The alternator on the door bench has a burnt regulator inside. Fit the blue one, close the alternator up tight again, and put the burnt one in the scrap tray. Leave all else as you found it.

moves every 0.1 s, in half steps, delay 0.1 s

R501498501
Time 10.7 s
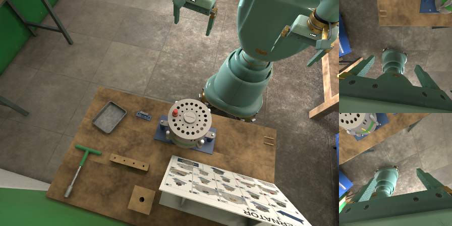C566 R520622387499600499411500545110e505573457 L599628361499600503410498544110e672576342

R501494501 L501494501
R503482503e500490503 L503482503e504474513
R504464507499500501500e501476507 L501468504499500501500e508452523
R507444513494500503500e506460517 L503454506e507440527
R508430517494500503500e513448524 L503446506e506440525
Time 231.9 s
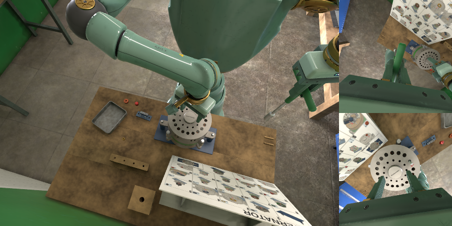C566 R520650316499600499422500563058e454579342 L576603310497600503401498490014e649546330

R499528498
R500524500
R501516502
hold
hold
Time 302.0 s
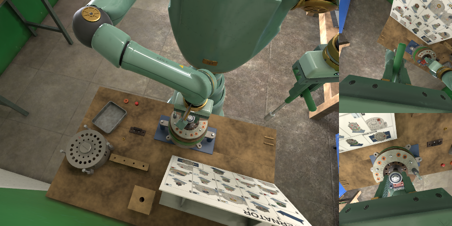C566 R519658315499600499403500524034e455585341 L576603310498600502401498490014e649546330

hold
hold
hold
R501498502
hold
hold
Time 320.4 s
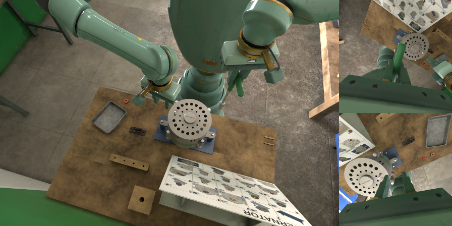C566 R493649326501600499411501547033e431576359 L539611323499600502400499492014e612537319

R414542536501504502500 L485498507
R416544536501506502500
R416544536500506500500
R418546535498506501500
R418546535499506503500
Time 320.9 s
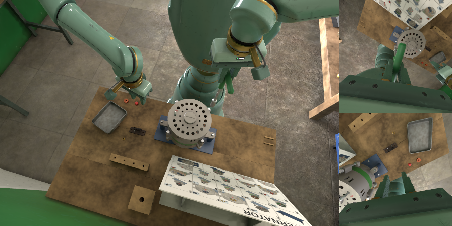C566 R470659335500600500414500551033e417581378 L535611325498600502400498492014e608537319

R417548534501506502500
R422544530500506500500
R432538527
R452526521501504502500
R471514514
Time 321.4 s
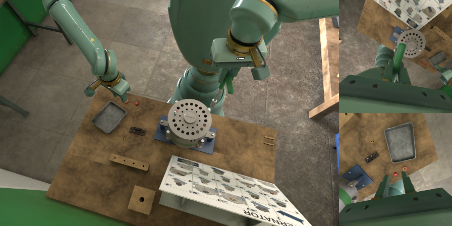C566 R450671343500600499416501555033e411586395 L535611325498600502400498492014e608537319

R489504505
R497500502
hold
hold
L499504503500480500500
L499512506500460500500
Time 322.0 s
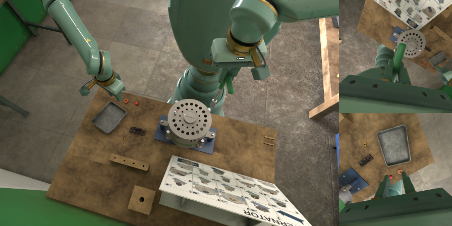C566 R446673344500600500417500556033e411587398 L535611325498600502400498492014e608537319

L498520508500450500500
R500500500 L499526510500452500500
L500528507500460500500
L500526504500472500500
L499518503500486500500
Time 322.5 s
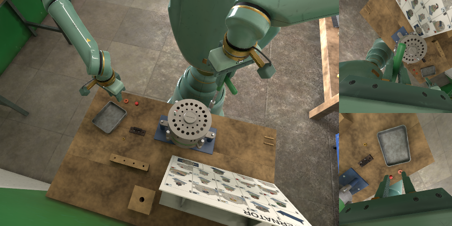C566 R446673344500600500417500556033e411587398 L535617325498600501410499456014e604534321

L500512500500494500500
hold
hold
L501498502
hold
hold
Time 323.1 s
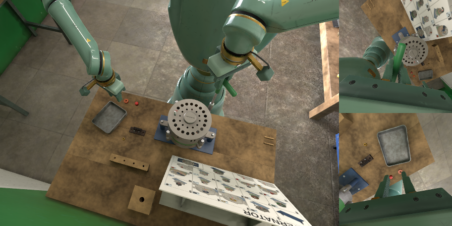C566 R446673344500600500417500556033e411587398 L535621325498600501414499449014e602535321

hold
L500500500
L497504499
L497508499
L500510500
L501508502500526500500
L501502502500568500500
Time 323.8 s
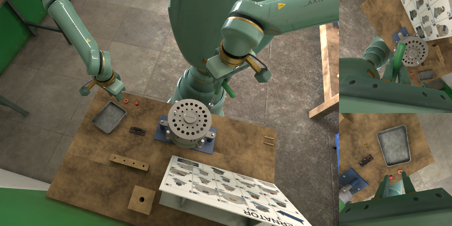C566 R446673344500600500417500556033e411587398 L535622324498600501414499449014e601535321

L500498500500600500500
L500498500502612499500
L500498500503614501500
L498500501501614502500
L499500503500612500500
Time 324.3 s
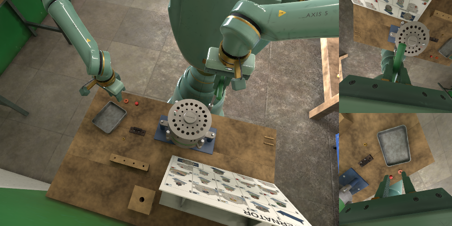C566 R446673344500600500417500556033e411587398 L534623327500600503405499530014e605546313

L499500503500612500500e507556474
L498500501501614502500
L500500500503616501500
L498500501501612502500
L499500503500614500500
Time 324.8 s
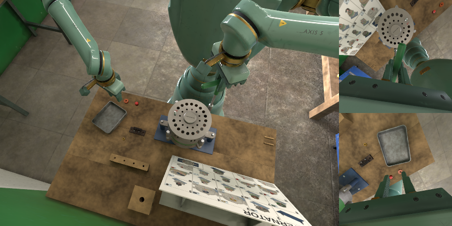C566 R446673344500600500417500556033e411586398 L537623330503600502476498597014e606560307

L499500503500614500500e500554486
L500500500501614502500
L500500500501614502500
L501500502501614502500
L501500502499614503500e494558494
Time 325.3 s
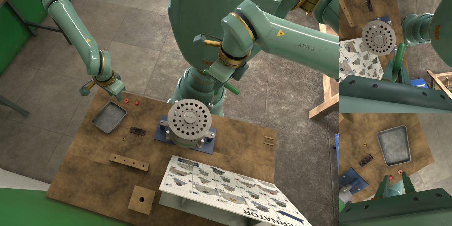C566 R446673344500600500417500556033e411587398 L540623329504600500571497571014e606572304

L501500502499614503500
L500500500501614502500
L500500500501614502500
L501500502501614502500
L501500502499614503500
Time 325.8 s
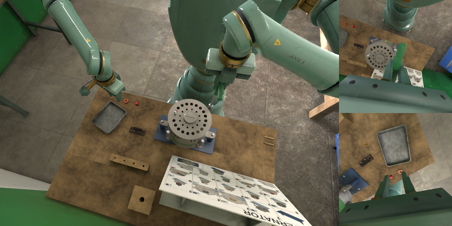C566 R446673344500600500417500556033e411587398 L541623325502600497597497475014e604585303

L501500502501612502500e498520501
L500500500501612502500e500504500
L498500501501612502500e500498500
L498500501501614502500e500498500
L498498501501614502500e498498501
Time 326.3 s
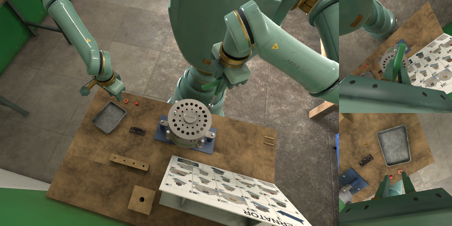C566 R446673344500600500417500556033e411587398 L539623323499600497529498404014e603589303

L501498502501614502500e498504501
L501498502501616502500e498506501
L501498502501614502500
L498496501501588502500
L499492503501544502500
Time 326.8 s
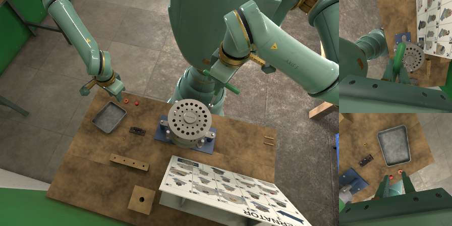C566 R446673344500600500417500556033e411587398 L535623324497600500433498426014e602591303

L501488502
L501488502501484502500
L501492502500442500500
L501496502499406498500
L501498502500392500500
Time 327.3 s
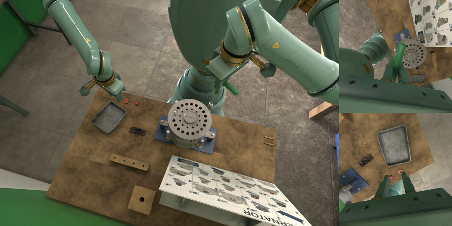C566 R446673344500600500417500556033e411587398 L535621324497600501431498428014e602589303

L500498500500390500500
L500496500500390500500
L500496500498390501500
L499498503498390501500
L499498503500390500500e504458507
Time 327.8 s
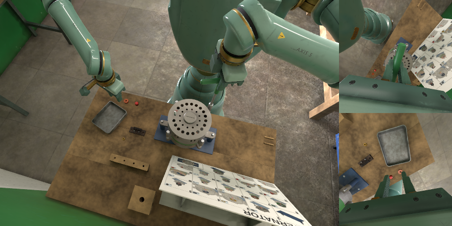C566 R446673344500600500417500556033e411587398 L538621323498600498523498403014e605576304

L501496502500390500500
L501496502500390500500
L501498502500390500500
L500498500500390500500e502462511
L500498500498390501500
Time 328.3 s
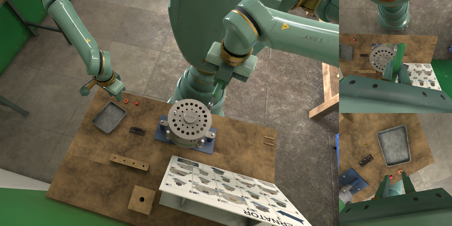C566 R446673344500600500417500556033e411586398 L541621326501600497594498467014e607564306

L500498500500390500500
L500498500500390500500
L500496500500390500500
L501496502500390500500
L501498502500390500500
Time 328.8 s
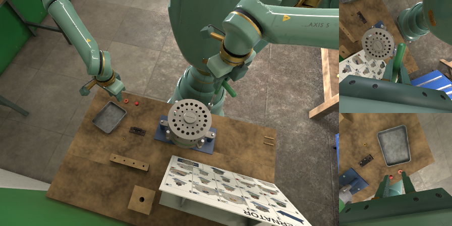C566 R446673344500600500417500556033e411586398 L540621328503600499579498562014e607552310

L500498500500388500500
L500498500500390500500
L500498500500390500500
L501498502500390500500
L500496500500390500500
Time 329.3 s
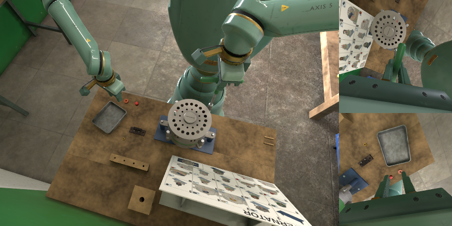C566 R446673344500600500417500556033e411586398 L537621330502600502491498600014e604540317

L501496502500390500500
L502498499500390500500e485470529
L502498499500390500500e494488513
L502498499500390500500e499498503
L503498501500392500500e504506495
